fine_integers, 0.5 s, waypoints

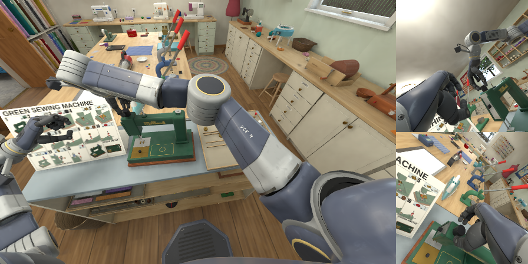R 575 198 274, 0 0 -100, 100 -9 0, 35, tips 15 21 125, 23 71 125, 6 72 125, -10 40 66, -21 39 59. L 515 364 273, 46 -79 -41, -23 34 -91, 12, tips 17 -28 106, 17 -66 108, 6 -43 74, -10 -40 66, -21 -39 59. Base. Head -11 50. Camera 110 -12 626, 63 -13 -77, -20 -98 0
57522,19848,27433,23157,21176,-44,3501,1498,2133,12455,2321,7112,12486,601,7155,12539,-1025,4045,6579,-2128,3932,5924,51528,36408,27294,-6627,23375,-15253,1181,1744,-2781,10606,1747,-6585,10784,636,-4339,7382,-978,-4038,6617,-2136,-3930,5922,0,0,0,-1998,8688

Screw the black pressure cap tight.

57271,19958,27303,16338,26812,67,3493,1452,2090,12465,2319,7119,12483,599,7162,12536,-1027,4042,6602,-2097,3936,5930,51520,36415,27261,-6627,23382,-15243,1180,1704,-2767,10605,1748,-6577,10777,634,-4392,7312,-978,-4040,6630,-2120,-3926,5859,9,8,1,-1991,8687
